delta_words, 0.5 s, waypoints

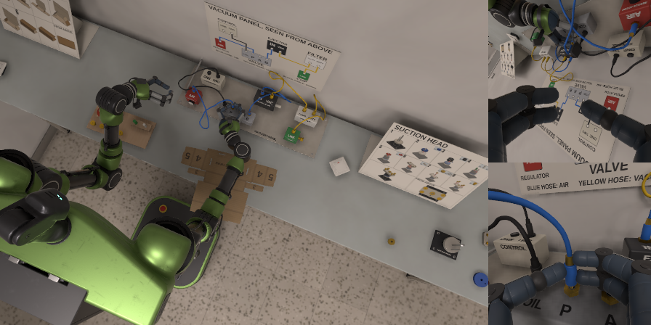R -45 1368 585, 12 7 99, 99 -3 -12, 6, tips 0 -11 128, 12 11 130, -12 12 131. L -272 1161 546, 84 52 17, -37 32 87, 22, tips 0 20 129, 12 -19 130, -12 -19 130. Base. Camera 1438, 0 97 23, 100 0 0

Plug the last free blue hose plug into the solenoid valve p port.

R left 1 down 11 tipaway 0 close 6t500517487i500485491m500484491 L left 1 open 1t500501500i500500500m500499500 B500500500
